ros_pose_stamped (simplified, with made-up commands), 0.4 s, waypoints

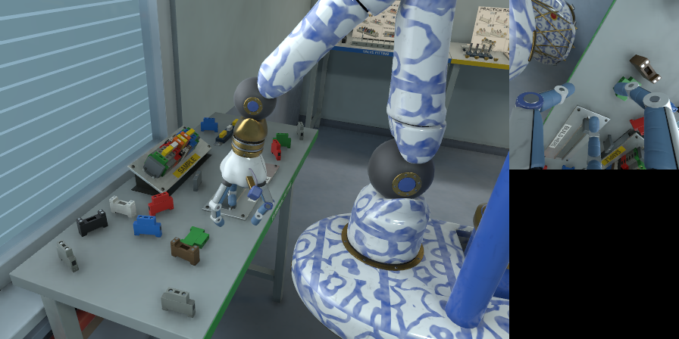R 356 25 79, 12 -1 -99, 99 -5 12, 67, tips 0 -41 147, 36 21 147, -36 21 147. Base. Camera 185 648 551, 19 -85 -49, -97 -23 4
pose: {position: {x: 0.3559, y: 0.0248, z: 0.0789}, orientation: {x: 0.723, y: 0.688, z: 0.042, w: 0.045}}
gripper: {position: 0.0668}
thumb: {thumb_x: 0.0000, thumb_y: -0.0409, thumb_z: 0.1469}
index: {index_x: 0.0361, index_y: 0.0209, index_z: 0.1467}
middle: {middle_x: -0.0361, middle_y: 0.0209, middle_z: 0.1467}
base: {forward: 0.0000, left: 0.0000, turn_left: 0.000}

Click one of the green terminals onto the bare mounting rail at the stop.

pose: {position: {x: 0.3800, y: 0.0403, z: 0.0427}, orientation: {x: 0.738, y: 0.663, z: 0.086, w: 0.095}}
gripper: {position: 0.0547}
thumb: {thumb_x: 0.0000, thumb_y: -0.0344, thumb_z: 0.1466}
index: {index_x: 0.0302, index_y: 0.0176, index_z: 0.1466}
middle: {middle_x: -0.0301, middle_y: 0.0175, middle_z: 0.1466}
base: {forward: 0.0001, left: 0.0002, turn_left: 0.000}
